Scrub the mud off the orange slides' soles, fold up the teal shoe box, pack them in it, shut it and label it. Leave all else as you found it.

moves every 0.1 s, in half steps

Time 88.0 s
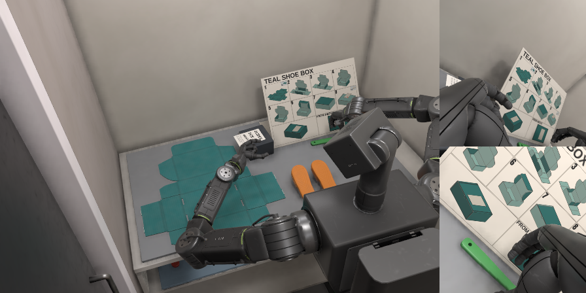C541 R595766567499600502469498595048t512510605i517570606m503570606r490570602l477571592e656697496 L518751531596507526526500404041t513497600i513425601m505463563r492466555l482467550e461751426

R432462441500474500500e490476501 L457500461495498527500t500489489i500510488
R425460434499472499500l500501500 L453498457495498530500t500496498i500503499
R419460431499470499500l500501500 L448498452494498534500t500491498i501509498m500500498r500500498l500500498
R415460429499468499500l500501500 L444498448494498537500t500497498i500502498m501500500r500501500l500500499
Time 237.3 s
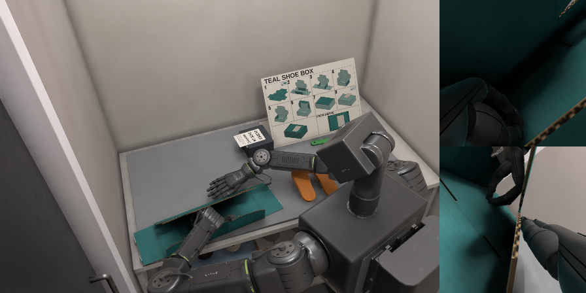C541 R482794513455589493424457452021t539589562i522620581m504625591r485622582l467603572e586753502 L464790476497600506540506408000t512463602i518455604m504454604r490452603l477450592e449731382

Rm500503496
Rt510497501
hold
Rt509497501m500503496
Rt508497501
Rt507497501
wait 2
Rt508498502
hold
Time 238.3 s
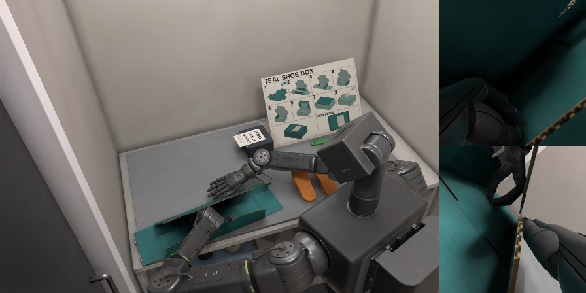C541 R482794513455589493424457451021t537589562i522620581m504626589r485622582l467603572e586753502 L464790476497600506540506408000t512463602i518455604m504454604r490452603l477450592e449731382

Rt505499502
Rt504499502
hold
Rt503498501m500499500
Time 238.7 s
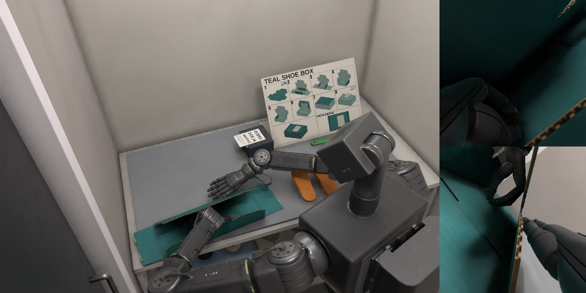C541 R482794513454589493424457451020t537591562i522620581m504626589r485622582l467603572e586753502 L464790476497600506540506408000t512463602i518455604m504454604r490452603l477450592e449731382

Rt507496501m500503496
Rt509496501
hold
Rm500503496
Rt508498502
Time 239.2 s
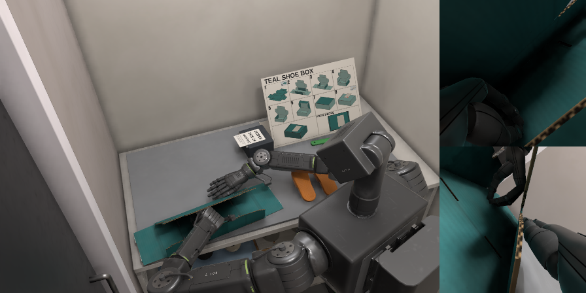C541 R482794513455589493424457451021t537590562i522620581m504626589r485622582l467603572e586753502 L464790476497600506540506408000t512463602i518455604m504454604r490452603l477450592e449731382

Rt509497502m500499500
Rt507497502m500503497
Rt507497501
Rt509497501
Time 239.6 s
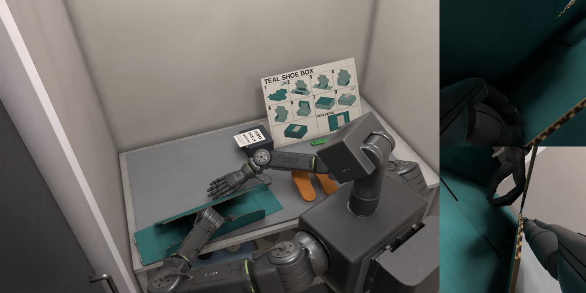C541 R482794513455589493424457451021t537590562i522620581m504627588r485622582l467603572e586753502 L464790476497600506540506408000t512463602i518455604m504454604r490452603l477450592e449731382

Rt510496501m500500499
Rt509497501m500500499
Rt510496501m500500499
Rm500503496
Rt508497502m500503496
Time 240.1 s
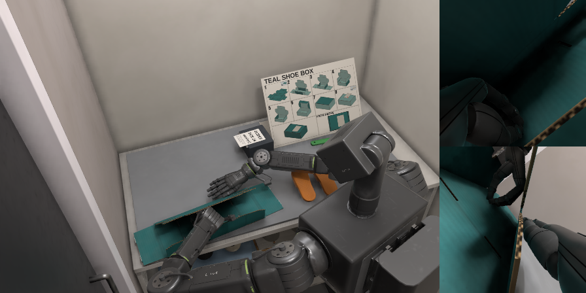C541 R482794513455589493424457451021t537589562i522620581m504626589r485622582l467603572e586753502 L464790476497600506540506408000t512463602i518455604m504454604r490452603l477450592e449731382

Rt509497502
hold
Rt507498502
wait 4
Rt508497501
hold
Rt510496501m500499500
Rm500503496
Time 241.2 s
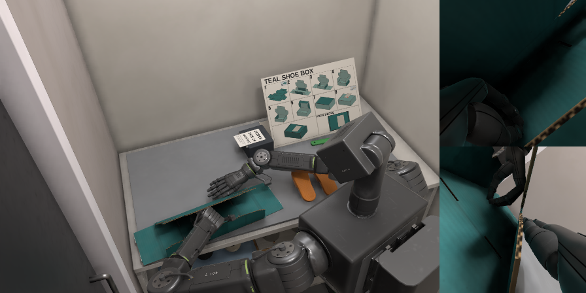C541 R482794513455589493424457451020t537590562i522620581m504625591r485622582l467603572e586753502 L464790476497600506540506408000t512463602i518455604m504454604r490452603l477450592e449731382

hold
hold
Rm500503496
Rt509497501m500499500
Rm500502497
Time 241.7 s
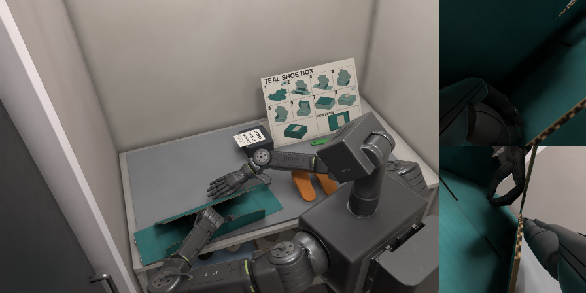C541 R482794513455589493424457451021t537589562i522620581m504626590r485622582l467603572e586753502 L464790476497600506540506408000t512463602i518455604m504454604r490452603l477450592e449731382

Rt508497501m500503496
hold
Rt508498502
Rm500503496
Rt507498502
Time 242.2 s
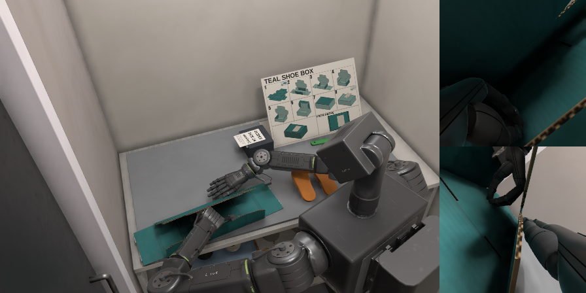C541 R482794513455589493424457451021t537590562i522620581m504626589r485622582l467603572e586753502 L464790476497600506540506408000t512463602i518455604m504454604r490452603l477450592e449731382

Rt506498501
hold
Rt507497501
Rt508497501
Rt509497501
hold
Rt509497501
hold
Rt509496501m500499500
Rm500503496
hold
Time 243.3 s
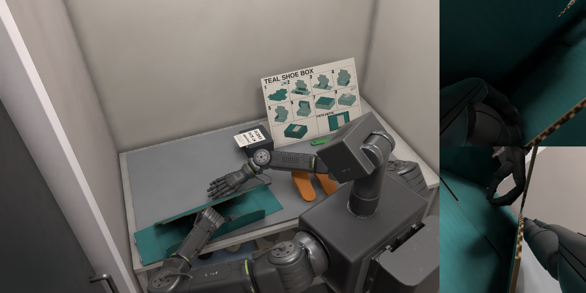C541 R482794513455589493424457451021t537589562i522620581m504625591r485622582l467603572e586753502 L464790476497600506540506408000t512463602i518455604m504454604r490452603l477450592e449731382

Rt510497502
Rt509498502m500503496
hold
Rt506498502m500499500
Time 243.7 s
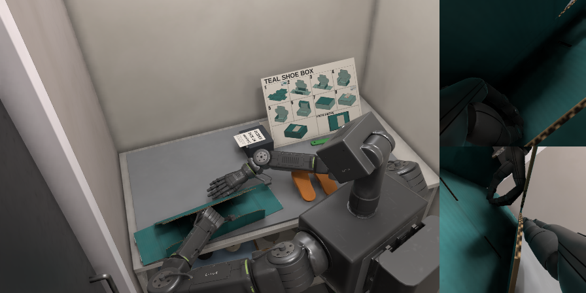C541 R482794513455589493424457451021t537590562i522620581m504626589r485622582l467603572e586753502 L464790476497600506540506408000t512463602i518455604m504454604r490452603l477450592e449731382

Rm500503497
hold
Rt507497502
Rm500500499
